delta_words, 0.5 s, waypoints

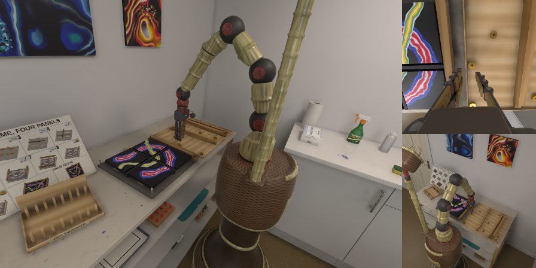R -73 568 1081, 0 100 0, 50 0 86, 34. Base. Camera 1515, 5 45 89, 99 -10 0

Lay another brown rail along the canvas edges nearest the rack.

R right 148 up 1 away 135 ccw 2 B500500500
